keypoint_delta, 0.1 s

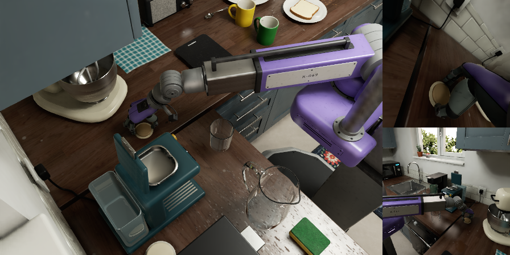R -168 929 614, -2 100 9, -97 0 -25, 55, tips 15 12 122, 23 83 123, 7 83 123, -9 32 79, -18 32 70. Camera 952, 0 83 55, 100 0 0

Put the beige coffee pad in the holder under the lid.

R502502502505500500496500498t500500500i500500500m500500500r500499499l500500500
